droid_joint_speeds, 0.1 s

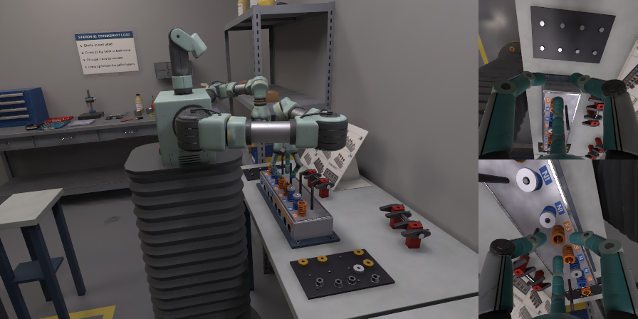R joints 88 22 -88 124 -128 112 119, 370 -44 181, 1 0 -100, -58 81 0, 39, tips 0 -28 146, 24 13 146, -24 13 146. L joints 91 72 -83 124 -125 119 47, 377 358 224, 0 0 -100, 82 57 0, 41, tips 0 28 146, 25 -14 146, -25 -14 147. Torso joints 454. Base. Camera 34 -1056 625, 15 93 -34, 98 -18 -6

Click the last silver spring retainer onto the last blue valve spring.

[0.06, 0.77, -0.09, 0.32, 0.08, -0.14, -0.61, 0.72, 0.000, 0.004, 0.010, 0.000, 0.000, 0.000, 0.000, 0.000, 0.000, 0.00, 0.00, 0.00, 0.00, 0.00, 0.00, 0.00, 0.71, 0.000, 0.000, 0.000, 0.000, 0.000, 0.000, 0.000, 0.000, 0.000, 0.000, 0.000, 0.000, 0.00]
